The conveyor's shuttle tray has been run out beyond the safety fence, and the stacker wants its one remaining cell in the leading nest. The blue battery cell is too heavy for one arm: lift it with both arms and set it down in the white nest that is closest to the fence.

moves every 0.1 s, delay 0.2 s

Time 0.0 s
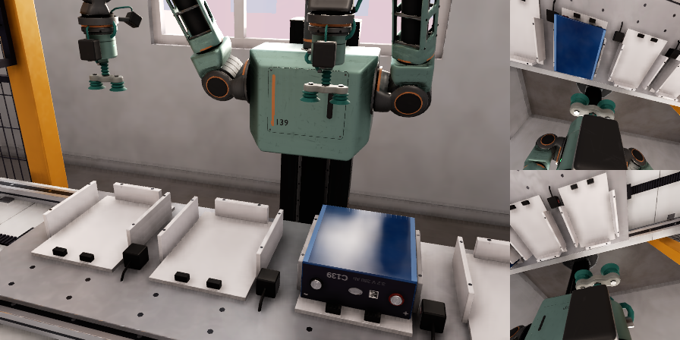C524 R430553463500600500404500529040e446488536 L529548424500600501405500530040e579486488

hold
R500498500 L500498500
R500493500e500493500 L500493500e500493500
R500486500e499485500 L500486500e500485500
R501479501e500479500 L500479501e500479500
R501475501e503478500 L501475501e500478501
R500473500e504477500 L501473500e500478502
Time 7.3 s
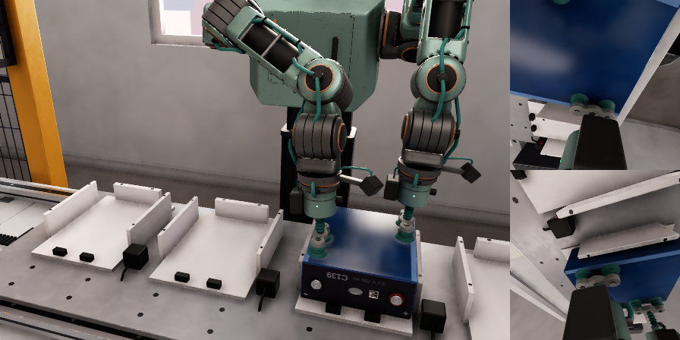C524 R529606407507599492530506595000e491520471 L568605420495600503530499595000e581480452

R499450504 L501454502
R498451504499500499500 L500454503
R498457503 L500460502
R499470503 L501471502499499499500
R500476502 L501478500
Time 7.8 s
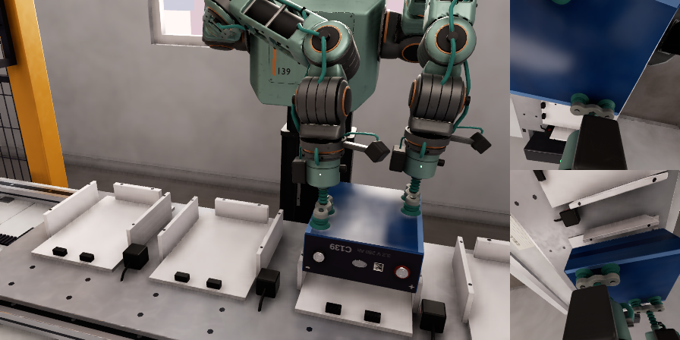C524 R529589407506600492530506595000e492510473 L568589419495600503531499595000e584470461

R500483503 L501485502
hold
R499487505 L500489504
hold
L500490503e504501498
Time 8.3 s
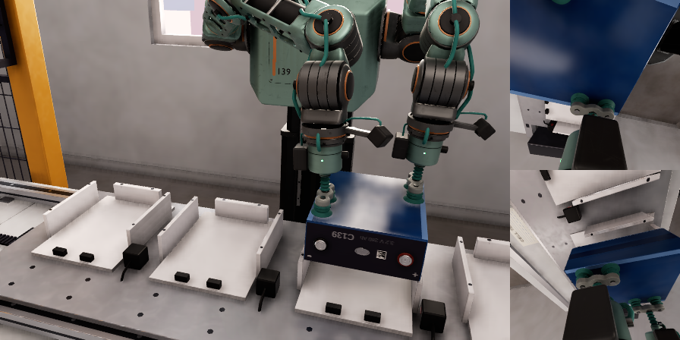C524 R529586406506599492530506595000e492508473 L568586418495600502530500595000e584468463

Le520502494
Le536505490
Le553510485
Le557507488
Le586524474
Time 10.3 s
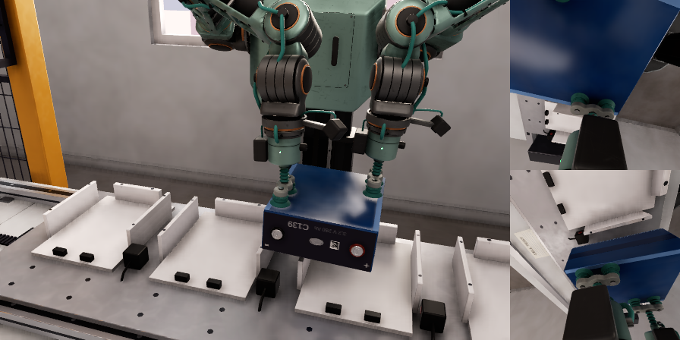C524 R509585413503600493529506595000e471501475 L548586425492600501529501596000e611492444

R453486520503500500500 L454489520496500507500e472500499
R454487520503500500500 L454489521497501507500e470500500
R455487519502501500500 L455488520497501507500e470500501
R455487518502501500500 L456489520496501507500e471502501
R454487518503501500500 L456489518496501507500e472502502
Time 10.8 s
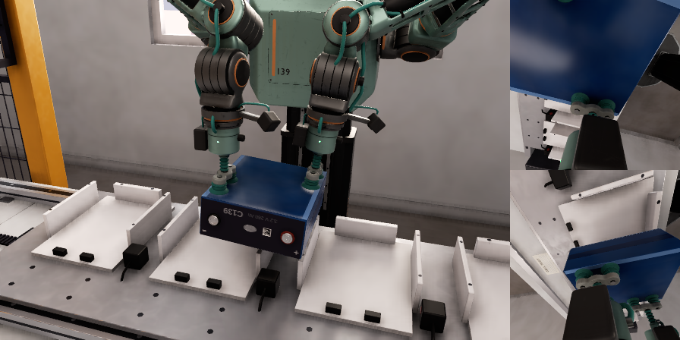C524 R484583421499600495528505596000e452496482 L523586433486599499528505596000e592493443

R454487519503501500500 L456489517497501508500e470502504
R455487519502501500500 L456490517496501508500e470502505
R455488520502501500500 L456489518496500508500e470503506
R456487520503501500500 L456489519496499509500e470503508
R457487520503501500500 L456490520496499509500e471504509
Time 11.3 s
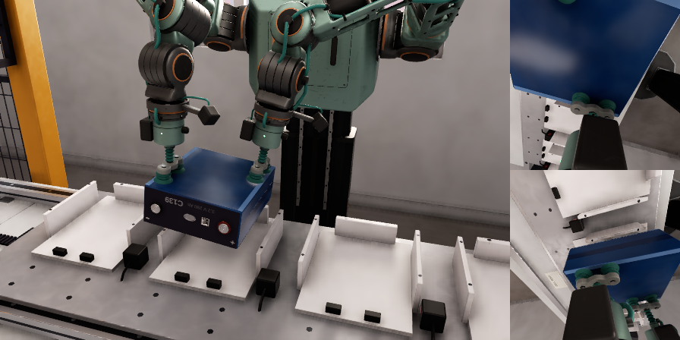C524 R459582429496600497528504596000e436493491 L498587440479598497528509596000e574496444

R457486519502501501500 L456490519497499509500e470505510
R457486518502501500500 L455488519497499509500e469505512
R456486518502502500500 L455488518496499509500e469506513
R456485518502502500500 L455488518496499509500e470509513
R457485518502502500500 L457487518496499509500
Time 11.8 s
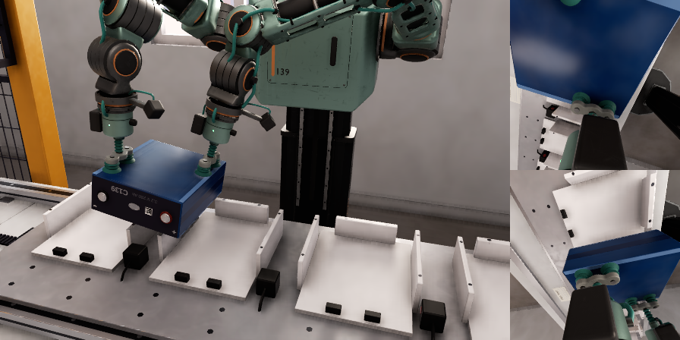C524 R435581437492600500527502596000e425491501 L473587449471595494525514596000e555501450

R461485517502502500500 L459488517496499509500
R466486516502502500500 L465488516496499508500
R473487514502502500500 L472488514497500507500
R480487511502502500500 L480488511497500507500
R489487508 L488488508
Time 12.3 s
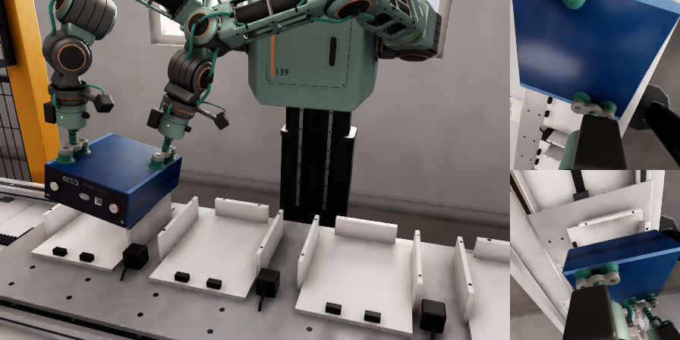C524 R413580444490599502527501596000e419491508 L451587455464593492524518596000e539506460

R496487505 L495488505
L501488504
hold
hold
hold
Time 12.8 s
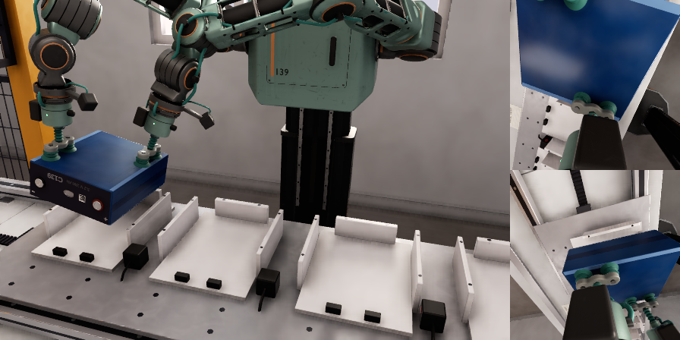C524 R409580446489599502527501596000e418491510 L447587457462592491523519595000e536507462

R503490502 L503490504
R503493502501501499500 L503492504498499504500
R503496502 L503493504499500504500
R503497501501501500500 L504494503499500504500
R503498500 L504495503499500504500
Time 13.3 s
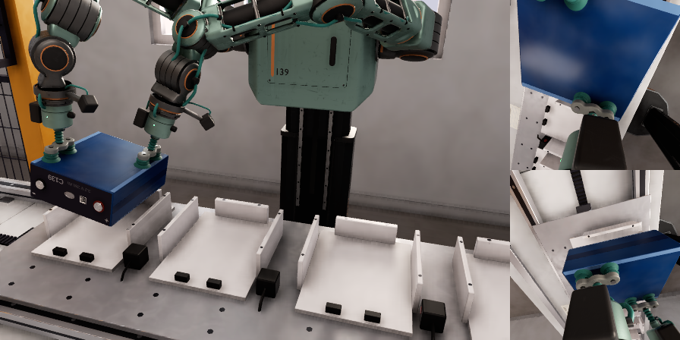C524 R408582446490599503527500596000e417492509 L446588457462592491523518596000e536508462

R503500500500500500500 L504496503499500504500
R503503501 L504499503499500504500
R503504502 L503502504e505505493
R503504502 L504503504e504506493
R503504502 L504502504e504504494
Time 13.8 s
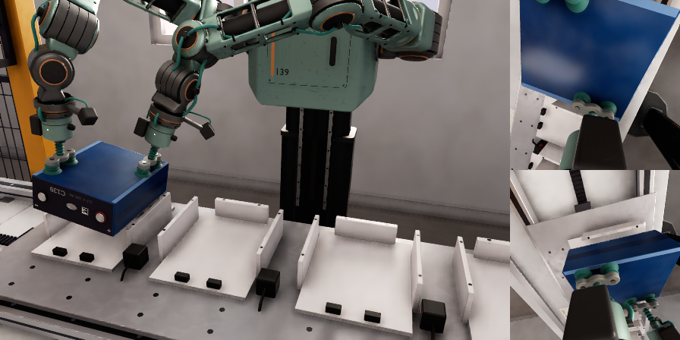C524 R408588445491600503526499596000e417496507 L446594456462592492522517596000e535512461

R503504503 L504502504e504503495
R503503503 L504501505e503502496
R503502503 L504500505e504503495
R502500502 L503499505
R501498502 L503499504
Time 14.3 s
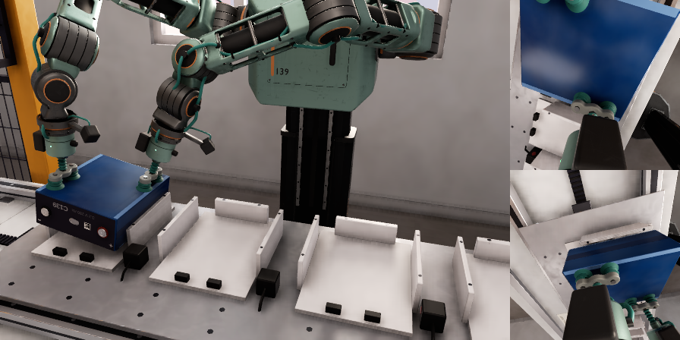C524 R408596445491600503526499597000e415500505 L446601457462592492522517596000e534517461

R501496501 L503499503499501504500
R502494501 L504497503
R502493501 L504496504
L504496504
hold
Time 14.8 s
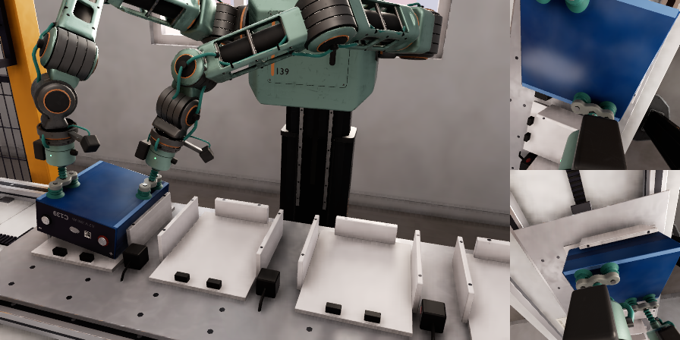C524 R407599445491600504526498596000e416502504 L445604457462592493522516596000e533520461

hold
R502492502 L504500503498501504530
R501494503 L505497503
R499497503 L506494504
R497499503 L509490504
R497499503 L511485504
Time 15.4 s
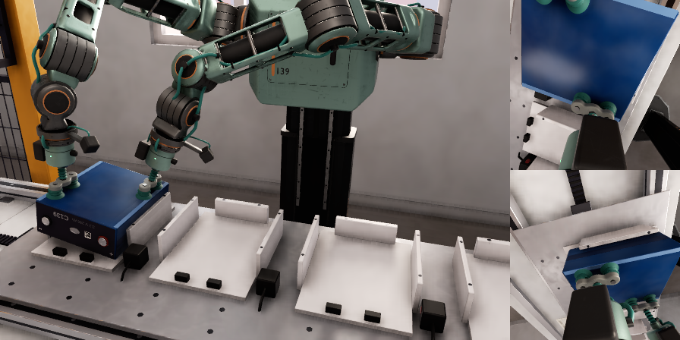C524 R407600445492600504526499596000e415503504 L446604457461592493522516596040e534519460

R496499503 L514480505
R496500503 L520473506
R498500503 L527468507500500500500
R500498503 L532465509e528472488
R503497502 L534465511e529474489
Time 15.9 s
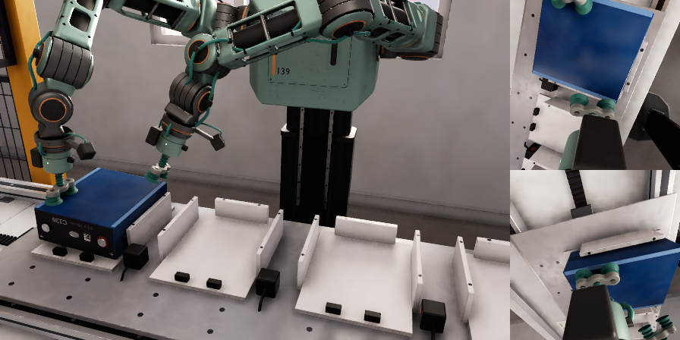C524 R404604446492600503526499596000e414506504 L453594459459591492522519596040e543508455

R504495501 L529472510
R504495501 L521481507
R504496501 L511490504
hold
hold
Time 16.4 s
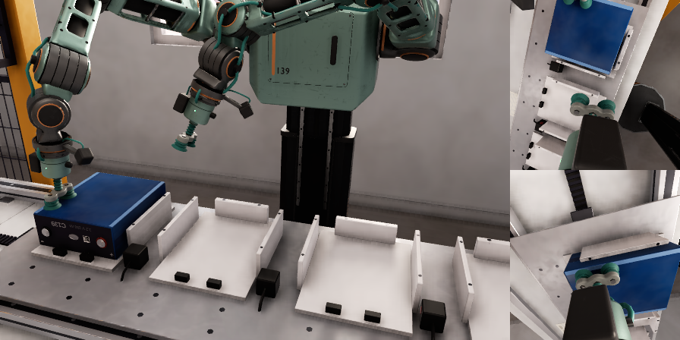C524 R404606446493600503526499596000e414507504 L466580463458591492522519596040e554499452

hold
hold
hold
L504498501
L504497502
hold
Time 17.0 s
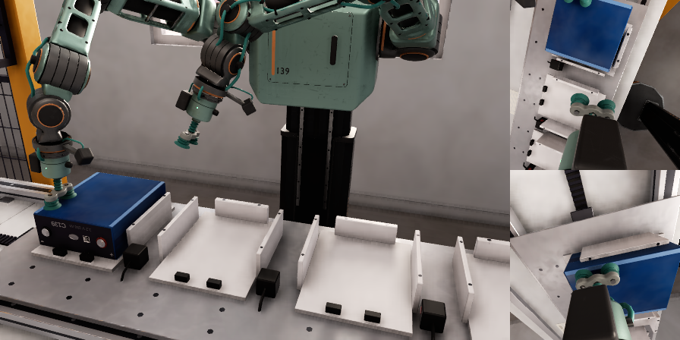C524 R404606446493600503526499596000e414507504 L466580463459591492522518596040e554499452

hold
hold
R503503502501501503530
R502501502
R502497502
R503492502
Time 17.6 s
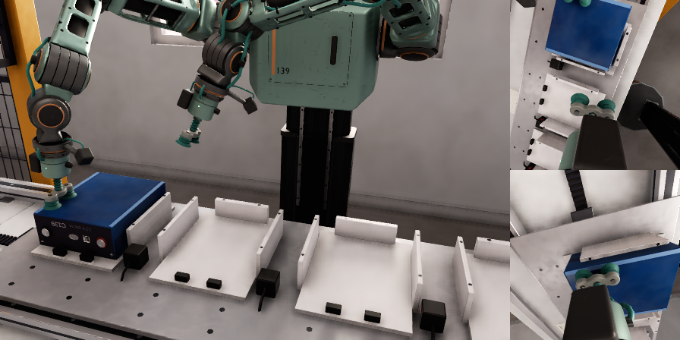C524 R404606446492600503526499596000e414507503 L467580463459591492522518596040e554498452

R503485503e500492505
R503476505500500501500
R503468512
R503463519
R501463523
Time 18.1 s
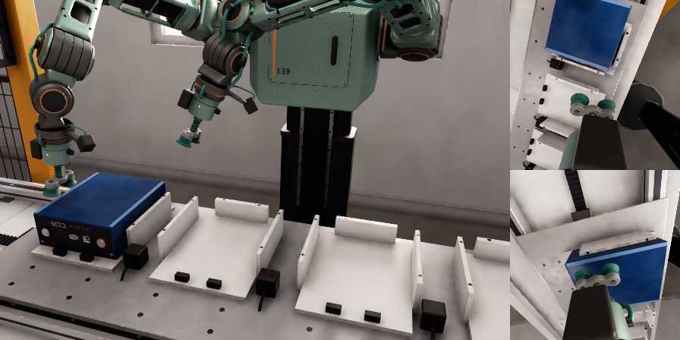C524 R405596449490599503527500596040e413501508 L467580463459591492522518596040e554498452

R500466524
R500475519
R500484512
R500492505 L500500499
hold
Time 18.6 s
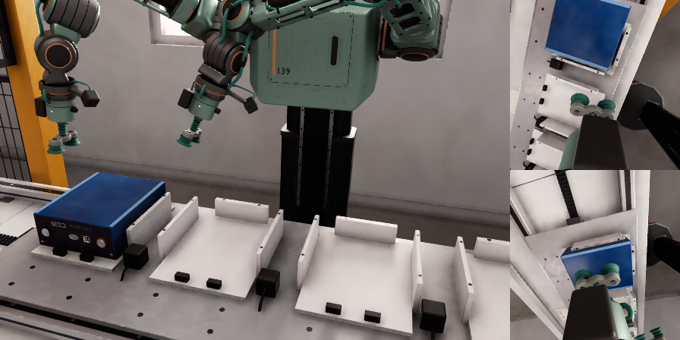C524 R405580459490599503527500596040e411491520 L467580463459591492522518596040e554498452

hold
hold
R500500501
hold
hold
hold
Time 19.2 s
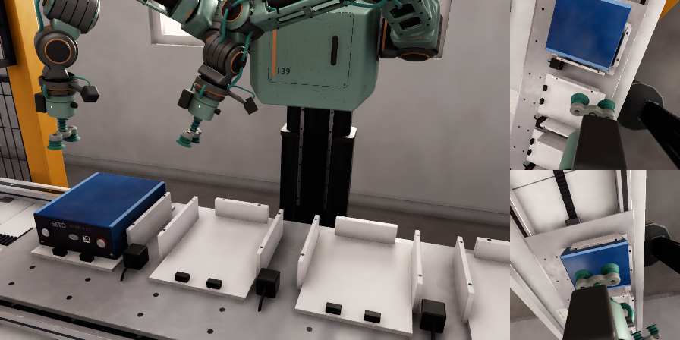C524 R405580459490599503527500596040e411490520 L467580463459591492522518596040e554498452

hold
hold
hold
hold
hold
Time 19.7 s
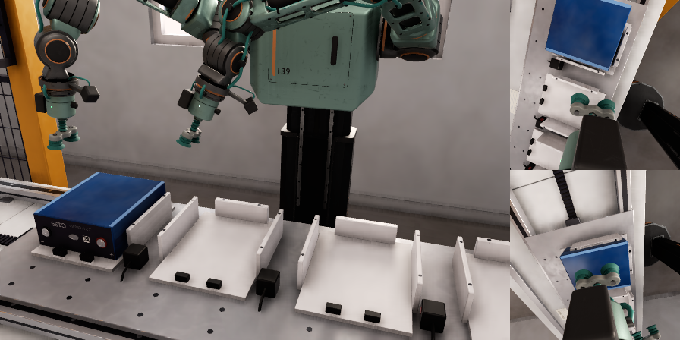C524 R405580459490599503527500596040e411490520 L467580463459591492522518596040e554498452

hold
hold
hold
hold
hold
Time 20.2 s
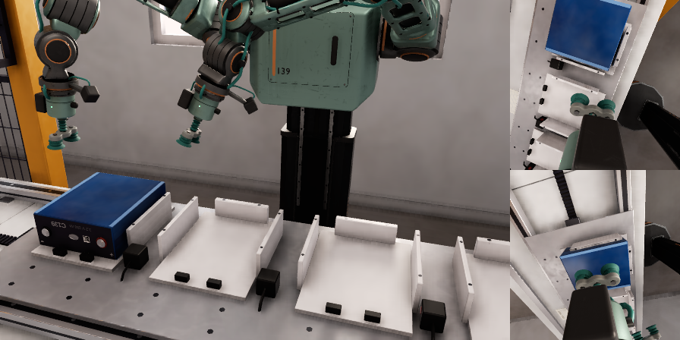C524 R405580459490599503527500596040e411490520 L467580463459591492522518596040e554498452

done
